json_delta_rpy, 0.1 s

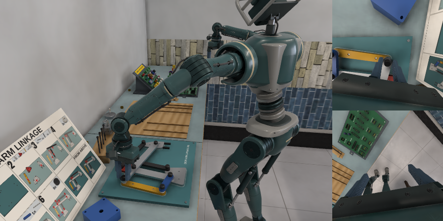R 537 -266 241, 0 0 -100, 0 -100 0, 110. L 110 743 51, -4 8 -100, 90 44 0, 26. Base. Camera -556 1097 652, 69 -58 -42, -65 -76 -1

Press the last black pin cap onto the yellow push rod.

{"left": {"position": {"x": -0.5, "y": -0.5, "z": 1.0}, "grip": 0.29}}
